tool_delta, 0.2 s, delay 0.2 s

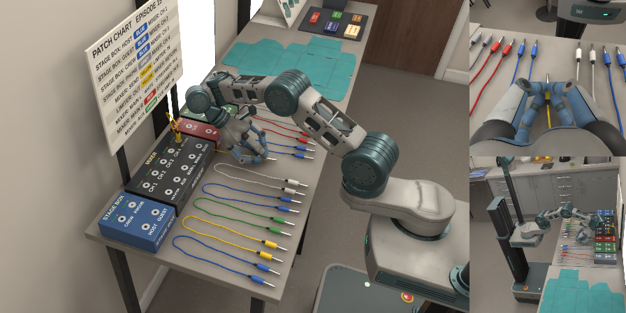R 96 879 950, 73 67 -13, -59 53 -61, 9, tips 0 -10 157, 9 0 157, 0 19 156, -20 0 156. Base. Camera 1758, 1 68 73, 100 -2 0

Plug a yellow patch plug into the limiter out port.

R510487482497497501491t500507497i489500494m500493497r507500497
